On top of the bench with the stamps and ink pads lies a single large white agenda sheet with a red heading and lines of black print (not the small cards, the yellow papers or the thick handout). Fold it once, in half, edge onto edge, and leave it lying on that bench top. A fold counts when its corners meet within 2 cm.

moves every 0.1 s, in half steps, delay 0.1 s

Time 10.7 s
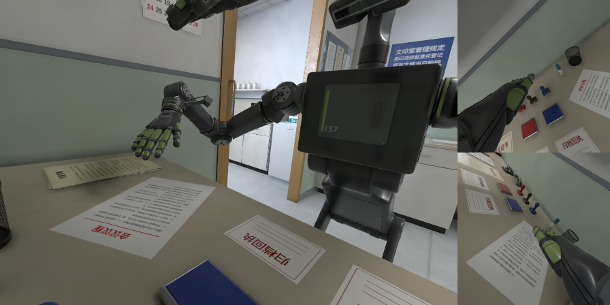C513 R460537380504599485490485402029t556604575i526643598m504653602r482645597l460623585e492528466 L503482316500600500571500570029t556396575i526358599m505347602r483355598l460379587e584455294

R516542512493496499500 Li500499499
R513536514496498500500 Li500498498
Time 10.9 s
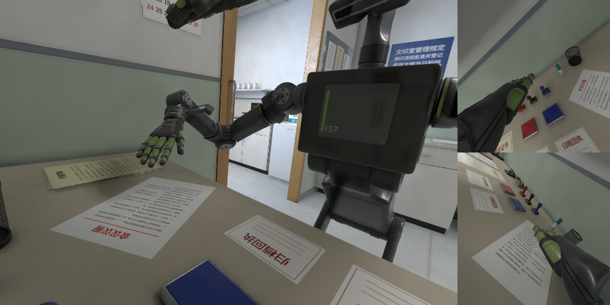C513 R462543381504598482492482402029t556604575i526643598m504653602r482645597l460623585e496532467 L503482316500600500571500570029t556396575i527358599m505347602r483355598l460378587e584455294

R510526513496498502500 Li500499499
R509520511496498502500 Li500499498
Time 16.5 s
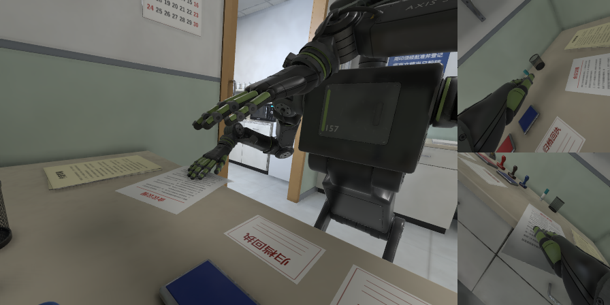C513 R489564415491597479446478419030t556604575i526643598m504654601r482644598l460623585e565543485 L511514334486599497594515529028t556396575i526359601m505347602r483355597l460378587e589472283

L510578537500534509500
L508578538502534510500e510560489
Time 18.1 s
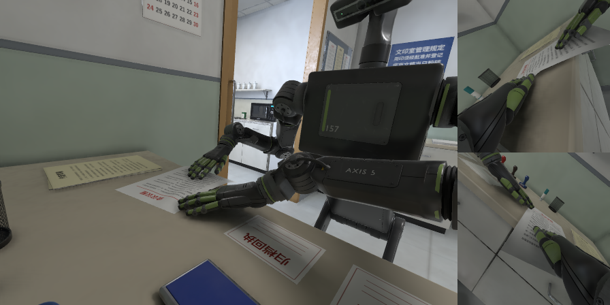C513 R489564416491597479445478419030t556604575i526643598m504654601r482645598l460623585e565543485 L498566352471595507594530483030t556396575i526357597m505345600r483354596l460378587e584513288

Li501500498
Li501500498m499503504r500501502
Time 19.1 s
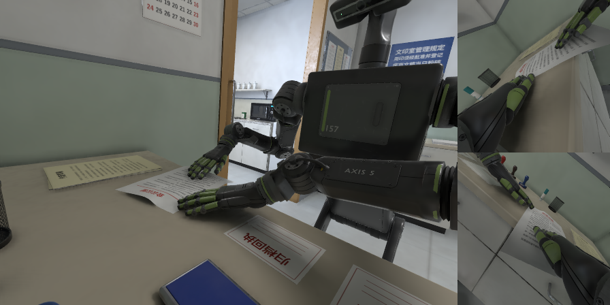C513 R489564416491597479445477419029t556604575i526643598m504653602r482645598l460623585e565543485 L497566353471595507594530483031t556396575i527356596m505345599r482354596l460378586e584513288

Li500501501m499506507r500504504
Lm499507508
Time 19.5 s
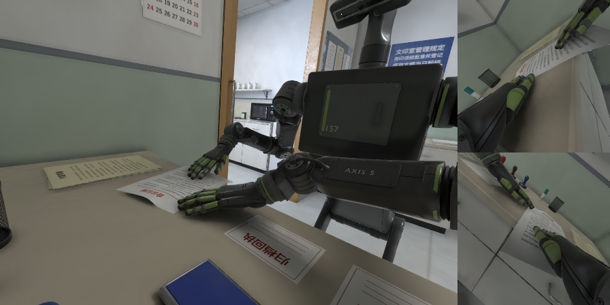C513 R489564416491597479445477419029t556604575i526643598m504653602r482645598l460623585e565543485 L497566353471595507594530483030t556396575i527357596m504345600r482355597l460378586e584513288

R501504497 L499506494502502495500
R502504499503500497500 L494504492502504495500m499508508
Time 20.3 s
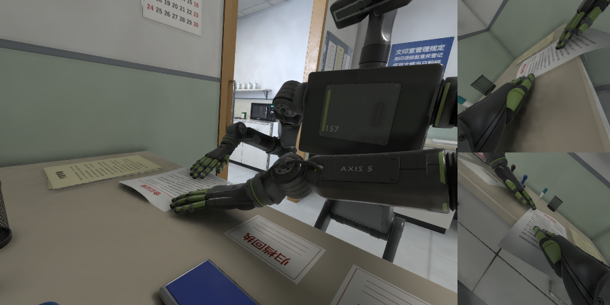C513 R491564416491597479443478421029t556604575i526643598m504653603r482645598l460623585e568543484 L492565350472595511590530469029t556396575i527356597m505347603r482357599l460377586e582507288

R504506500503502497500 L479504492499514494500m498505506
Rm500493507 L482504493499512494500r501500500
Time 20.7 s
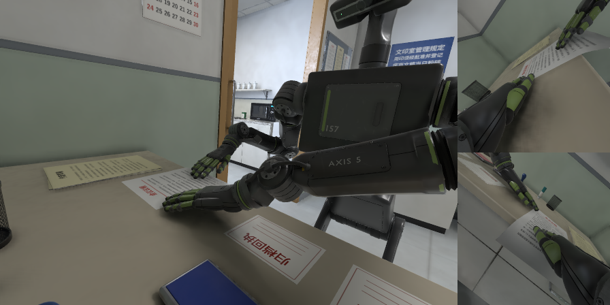C513 R492564416490597480441478422029t556604575i526643598m505653603r482645598l460623585e570543484 L488565349474596513587530460030t556396575i527356597m504347603r482357599l460377586e577499290

Rm500493507 Lr500499499
L501504497
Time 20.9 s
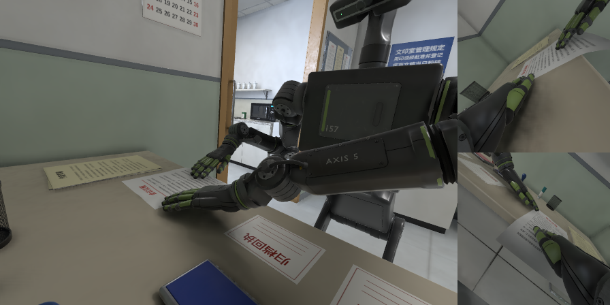C513 R492564417490597479441478422029t556604575i526643598m505653603r482645598l460623585e570543484 L487565349474596514587529459030t556396575i527356597m504347603r483357599l460377586e576497290

Lr499499499
hold
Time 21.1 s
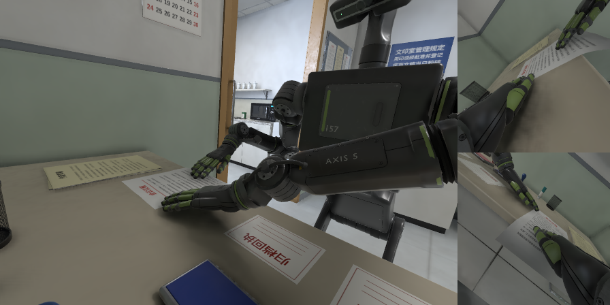C513 R492564417490597480441478422029t556604575i526643598m505653602r482645598l460623585e570543484 L487565349474596514587529459030t556396575i527356597m504347602r483356598l460377586e576497290

Rm499493507 Lm500505505
R499496498500498500500
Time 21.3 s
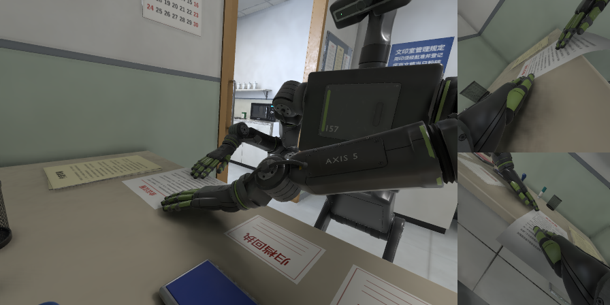C513 R492564417490597480441478422029t556604575i526643598m505653602r482645598l460623585e570543484 L487565349474596514587529459030t556396575i527356597m504347602r482355598l460377586e576497290

R497492499498494501500
R495490504497488499500m499495504
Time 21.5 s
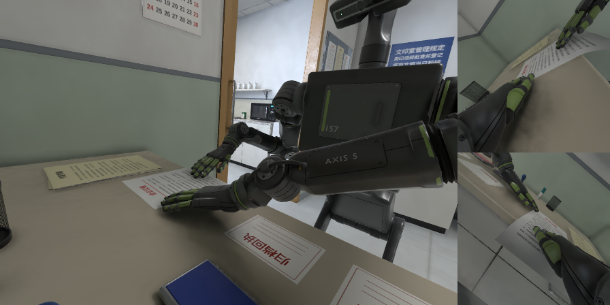C513 R492563417489597479442477422028t556604575i526643598m504650606r482645598l460623585e570543484 L487565349474596514587529459030t556396575i527356597m504347602r482355598l460377586e576497290

R493484514497478499500m500498502 Ll500499498
R495480528500472500500m500502498
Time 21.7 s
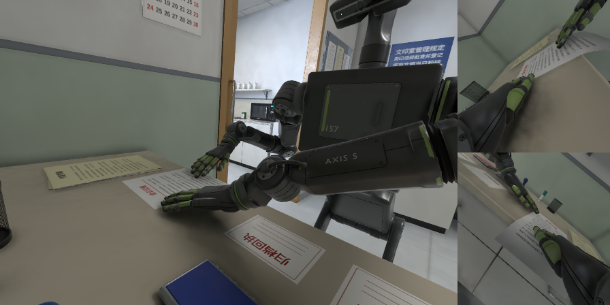C513 R491562418491597477446476419026t556604575i526643598m504647608r482645598l460623585e569542485 L487565349474596514587529459030t556396575i527356597m504347602r482355598l460377586e576497290

R503482542502474499500m500505495e489484516
R521490554500478500500m500505494e523496497
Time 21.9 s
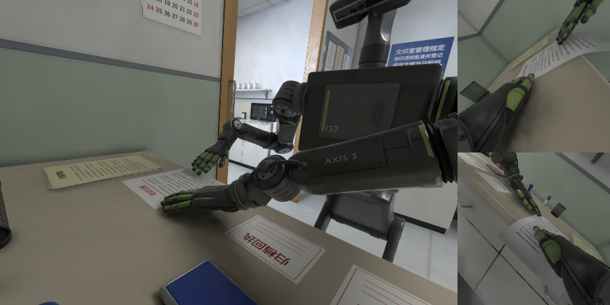C513 R491560422493597477456476414027t556604575i526643598m504648607r482645598l460623585e566538489 L487565349474596514587529459030t556396575i527356597m504347602r482355598l461378587e576497290

R543500564496484502500m501504496e564480496 Lm500504505l499498498
R559508570495490502500
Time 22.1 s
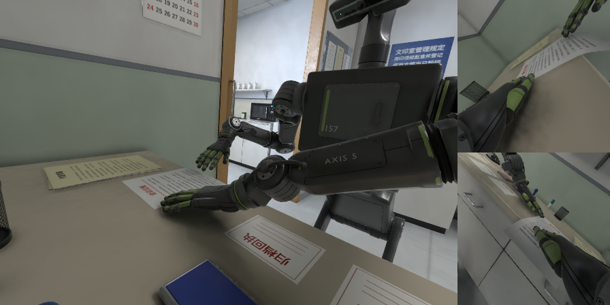C513 R494559428495597475462475411029t556604575i526643598m504652603r482645598l460623585e568538489 L487565349474596514587529459030t556396575i527356597m504347602r482355598l461378587e576497290

R566516567495496502500
R562530558493500503500 Ll500498498
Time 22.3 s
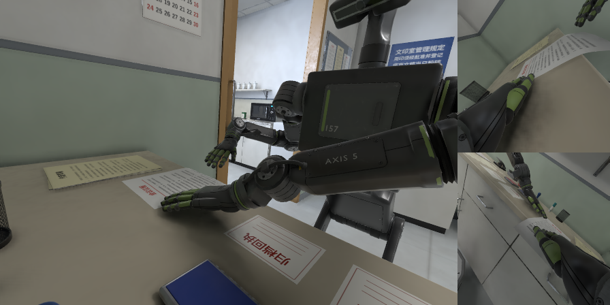C513 R501560436494596473465473410029t556604575i526643598m505653602r482645598l460623585e578534488 L487565349474596514587529460030t556396575i527356597m504346602r482355598l460377585e576497290

R551550547493500503500 Lm501505505
R536572532494500501500
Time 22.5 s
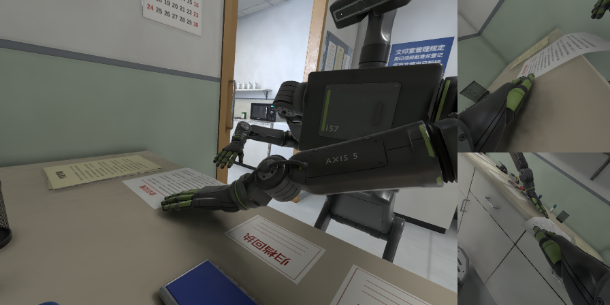C513 R507564442493595470465470411029t556604575i526643598m505653602r482645598l460623585e588533483 L488565349474596514587529460030t556396575i527356597m504346602r482355598l460376584e576497290

R516588512496500500500
R497590493496500502500 Lm501505506
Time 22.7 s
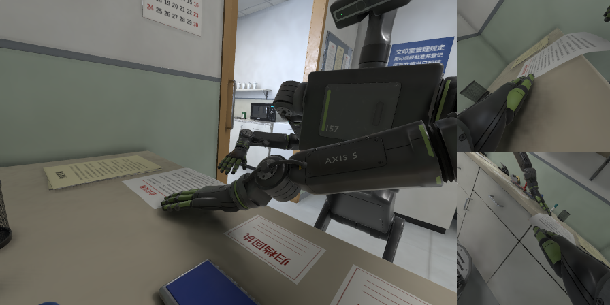C513 R511573446492594468465467412029t556604575i526643598m505653602r482645598l460623585e593534479 L487565349475596514587529460030t556396575i527356597m504346602r482355598l460376584e576496291

R480580474
R469554463500500500500
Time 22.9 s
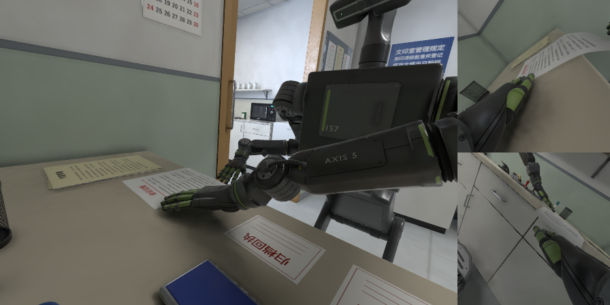C513 R510583444492594466465466413029t556604575i526643598m505653602r482644598l460623585e592538475 L487565349475596514587529460030t556396575i527356597m504346602r482355598l460376584e576496291

R460524459 Lm501505505
R458504459
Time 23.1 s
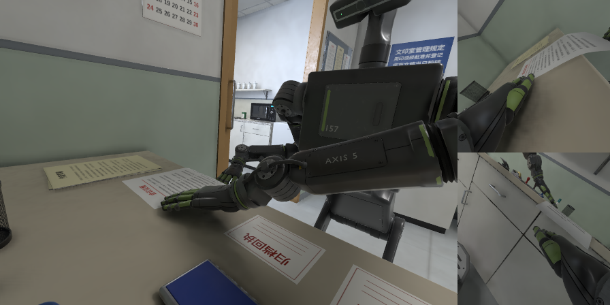C513 R506588440492594466465466413029t556604575i526643598m505653602r482644598l460623585e589542474 L487565349474596514587529460030t556396575i527356597m505346602r482355598l460376584e576496291

R464496463 Lm500504504
R475494474 Lm500505505
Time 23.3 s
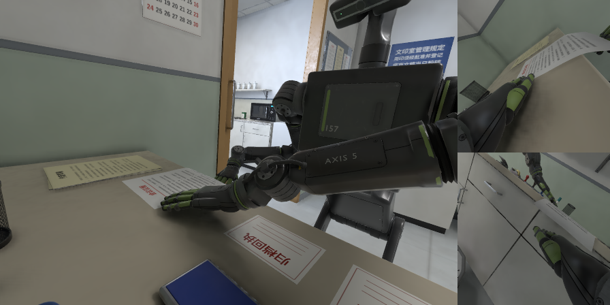C513 R501589436492594466465466413029t556604575i526643598m505653602r482644598l460623585e585545474 L487565349475596514587529460030t556396575i527356597m505346602r482355598l460376584e576497291

R490496487
Lm500505506
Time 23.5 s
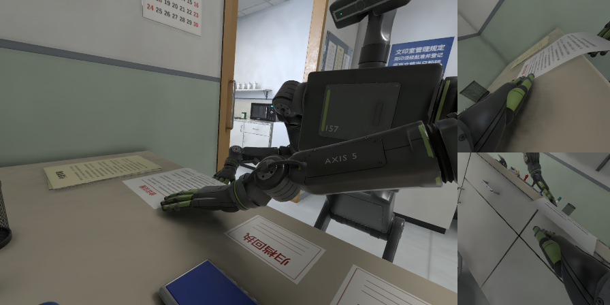C513 R499588434492594467465466413029t556604575i526643598m505653602r482644598l460623585e582546474 L487565349475596514587529460030t556396575i527356597m505346601r482355598l460376584e576497291

hold
hold
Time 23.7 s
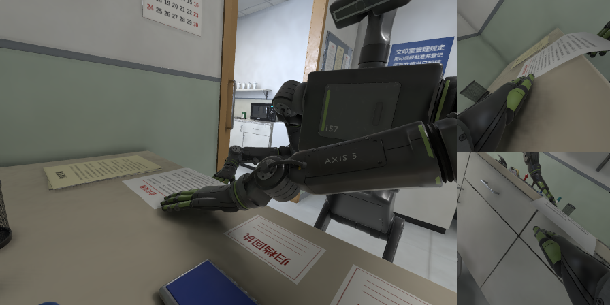C513 R499588434492594467465466413029t556604575i526643598m505653602r482644598l460623585e582546474 L487565349475596514587529460030t556396575i527356597m505346601r482355598l460376584e576496291

hold
R499498498 Lm500505505
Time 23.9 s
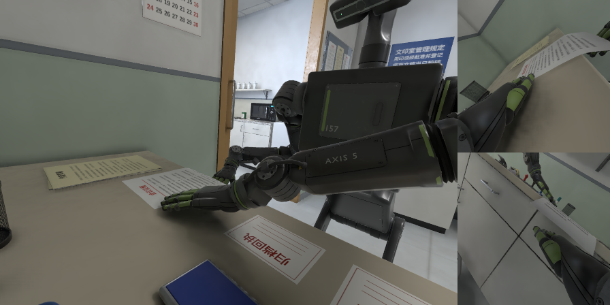C513 R499588434492594466465466413029t556604575i526643598m505653602r482644598l460623585e582546474 L487565349475596514587529460030t556396575i527356597m504346602r482355598l460376584e576496290

R498500496
hold
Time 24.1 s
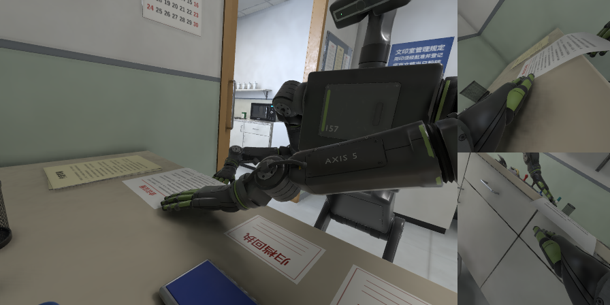C513 R499588434492594466465466413029t556604575i526643598m505653602r482644598l460623585e582546474 L487565349474596514587529460030t556396575i527356597m504346602r482355598l460376584e576496291

hold
Lm500505506
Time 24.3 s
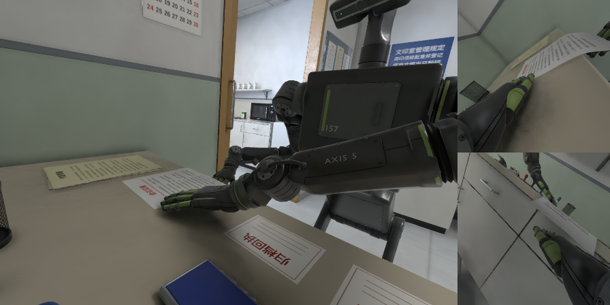C513 R499589433492594466465466413029t556604575i526643598m505653602r482644598l460623585e582546474 L487565349475596514587529460030t556396575i527356597m504346601r482355598l460376584e576496291

hold
R500494500
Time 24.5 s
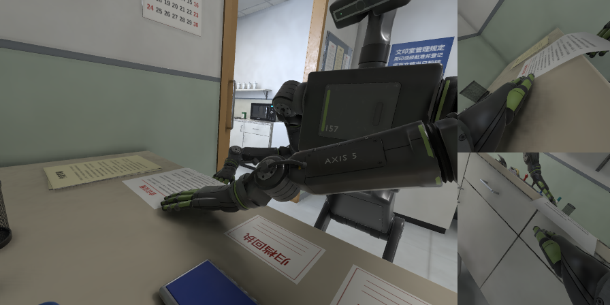C513 R499588433492594466465466413029t556604575i526643598m505653602r482644598l460623585e582546474 L487565349475596514587529460030t556396575i527356597m504346601r482355598l460376584e576496291

R497472499
R495444498 Lm500505505
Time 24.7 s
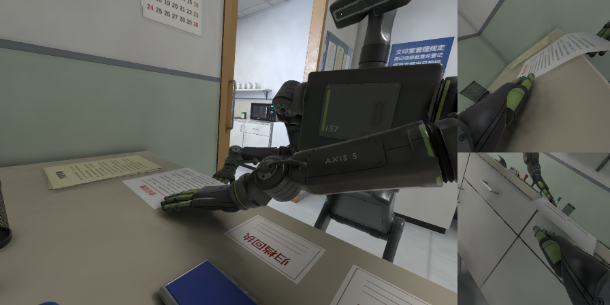C513 R499587434492594466465466413029t556604575i526643598m505653602r482644598l460623585e582546474 L487565349474596514587529460030t556396575i527356597m504346602r482355598l460376584e576496291

R497424497501502502500
R497412497503502501500
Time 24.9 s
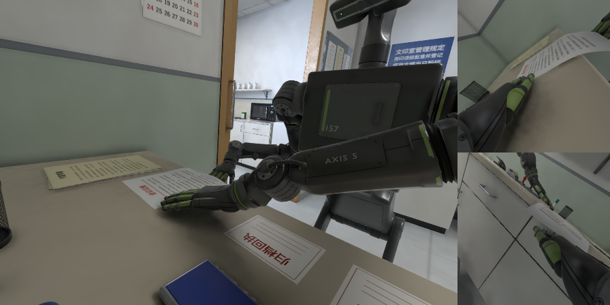C513 R498580433491594466465466413029t556604575i526643598m505653602r482644598l460623585e581545476 L487565349474596514587529460030t556396575i527356597m504346602r482355598l460376584e576497290

R497406497505500498500
R494406496511500495500e468476542
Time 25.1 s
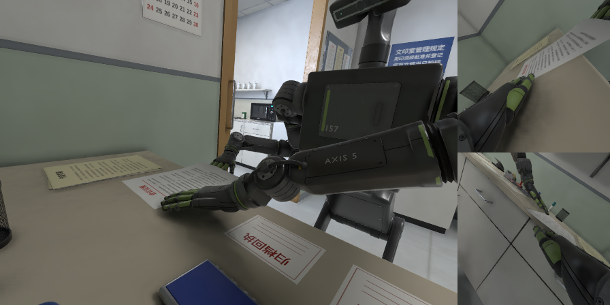C513 R498570433491594468465467413029t556604575i526643598m505653602r482644598l460623585e581543479 L487565349475596514587529460030t556396575i527356597m504346601r482355598l460376584e576497291

R487408490515500494500e442494532
R479412483518500492500e416494537
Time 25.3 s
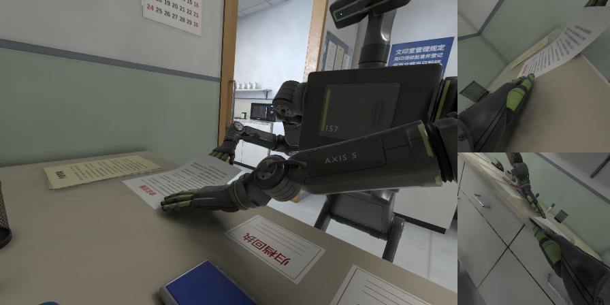C513 R497560433493596472464472411029t556604575i526643598m505653602r482644598l460623585e578540483 L487565349475596514587529460030t556396575i527356597m504346601r482355598l460376584e576496291

R468420472521500493500e389476551 Lm501506506
R460424463521498493500
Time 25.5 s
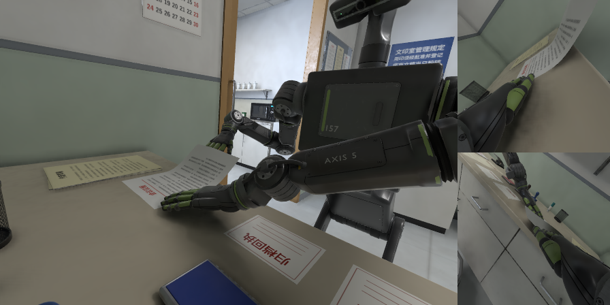C513 R494551431496598479464479409029t556604575i526643598m505653602r482644598l460623585e569539487 L487565349475596514587529459030t556396575i527356597m504346601r482355598l460376584e576496291

R451434454520500491500
R445444448520500491500
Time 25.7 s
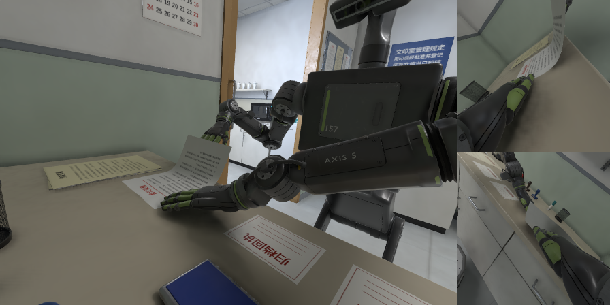C513 R490543427499599487464487407029t556604575i526643598m505653602r482644598l460623585e554535493 L487565349475596514587529459030t556396575i527356597m504347601r482355598l460376584e576496291

R439458441521500493500
R437472436523500492500 Lm500506507
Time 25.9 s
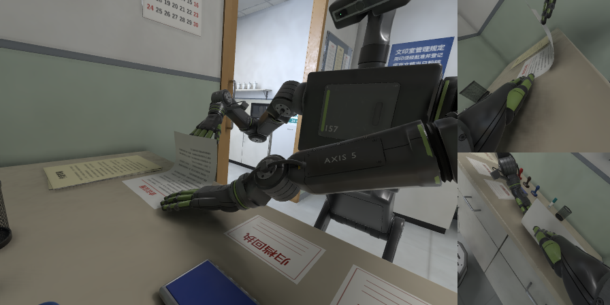C513 R483538421502600495464496407029t556604575i526643598m505653602r482644598l460623585e536528496 L487565349475596514587529460030t556396575i527356597m505347602r482355598l460376584e576496291

R439492435525500491500
R443508440526500491500
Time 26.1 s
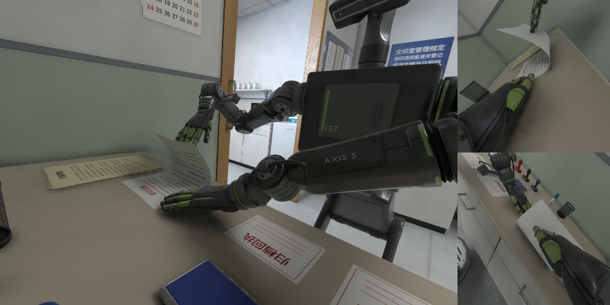C513 R477536414506600504464506407029t556604575i526643598m505653602r482644598l460623585e519518496 L487565349475596514587529460030t556396575i527356597m505346602r482355598l460376584e576496290

R447522444525498491500 Lm500506506
R452532451519498494500
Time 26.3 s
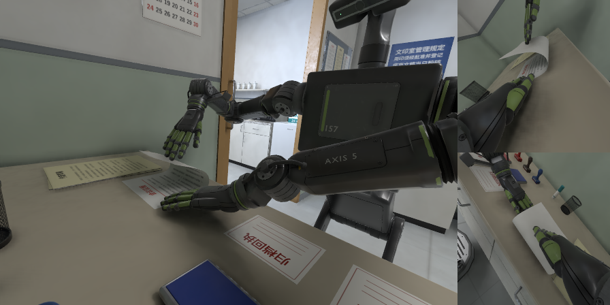C513 R471538408510598514465517408029t556604575i526643598m505653602r482644598l460623585e506507492 L487565349474596514587529460030t556396575i527356597m505347602r482355598l460376584e576497290

R461536460514500496500
R470534467510500498500 Lm499506506
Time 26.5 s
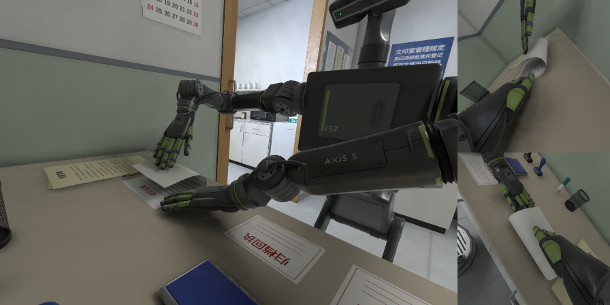C513 R465542403512597522466525409029t556604575i526643598m505653602r482644598l460623585e497496486 L487565349474596514587529459030t556396575i527356597m505347602r482355598l460376584e576497290

R478528475505500498500
R483520481504500498500
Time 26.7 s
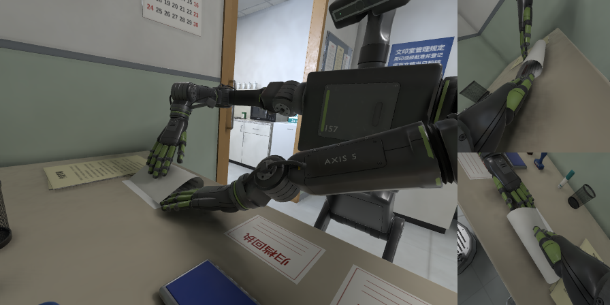C513 R462545400514596525466528410029t556604575i526643598m505653602r482644598l460623585e491490482 L487565349474596514587529459030t556396575i527356597m505347602r482355598l460376584e576497290

R492512491 Lm499506507
hold
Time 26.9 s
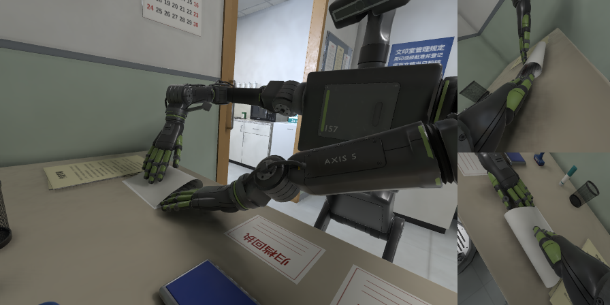C513 R461548399514595526466530411029t556604575i526643598m505653602r482644598l460623585e489486478 L487565349474596514587529459030t556396575i527356597m505347602r482355598l460376584e576497290

hold
hold
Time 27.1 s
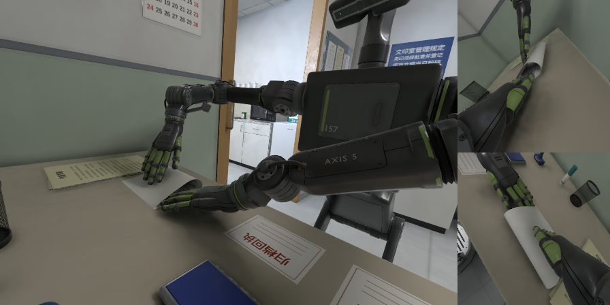C513 R461548399514595526466529411029t556604575i526643598m505653602r482644598l460623585e488485478 L487565349474596514587529459030t556396575i527356597m505347602r482355598l460376584e576497290

Lm499506507
hold
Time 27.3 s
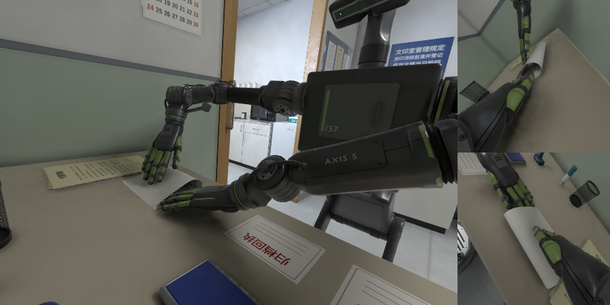C513 R461548399514596526466529410029t556604575i526643598m505653602r482644598l460623585e488486478 L487565349474596514587529459030t556396575i527356597m505347602r482355598l460376584e576497290

Lm498506506
R504496500 Lm498507507
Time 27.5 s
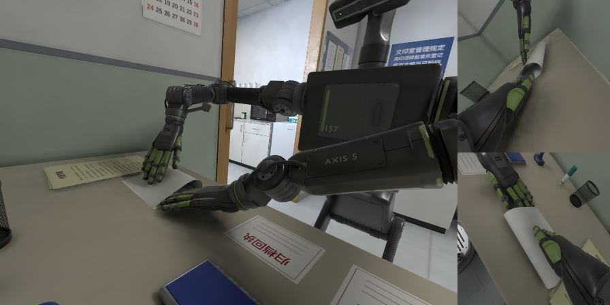C513 R461548399514596526466529410029t556604575i526643598m505653602r482644598l460623585e488486478 L487565349474596514587529459030t556396575i527356597m505346602r482355598l460376584e576497290

hold
Lm499506506
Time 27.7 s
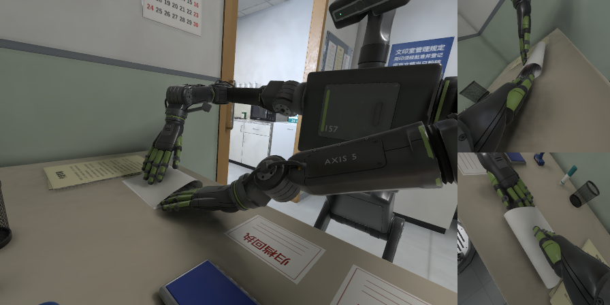C513 R461548399514596526466529410029t556604575i526643598m505653602r482644598l460623585e488486478 L487565349474596514587529459030t556396575i527356597m504347602r482355598l460376584e576497290

hold
hold
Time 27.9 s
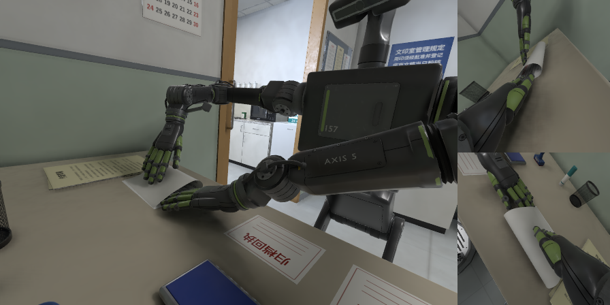C513 R461548399514596526466529410029t556604575i526643598m505653602r482644598l460623585e489486478 L487565349474596514587529459030t556396575i527356597m504347602r482355598l460376584e576497290

R503510497 L504492498
R504520494 L507482497
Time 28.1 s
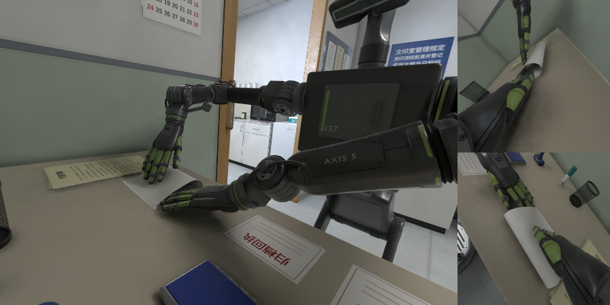C513 R461548398514596526466529410029t556604575i526643598m505653602r482644598l460623585e489486478 L487565349475596514587529459030t556396575i527356597m504347602r482355598l460376584e576496290

R503516497 L520482487500496496500
L537482475499492494500
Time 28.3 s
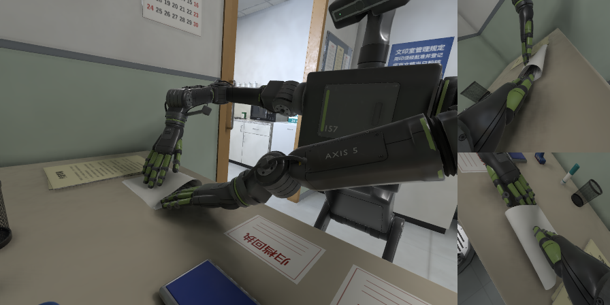C513 R461551398514596526467529410029t556604575i526643598m505653602r482644598l460623585e488485477 L488563349476596514587528460028t556396575i527356597m503351606r482355598l460376584e576494290

Rm499500500 L556470478499486494500m500499500
Rm499499501 L568456492499480494500m501496496
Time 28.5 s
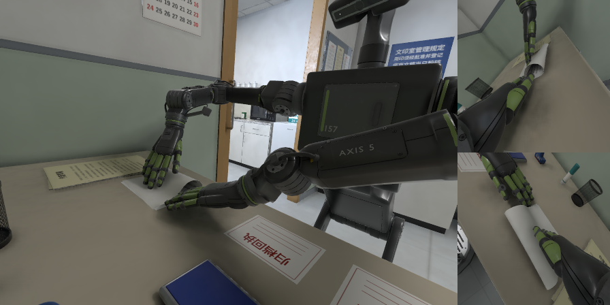C513 R461551398514596526466529410030t556604575i526643598m505654601r482644598l460623585e488485477 L493561346477597512589526463027t556396575i527356597m503352608r482355598l460376584e579493287

L563446520499478494500m501496495e531500480
R502498499 L550440550498478496500m501497496e498494501
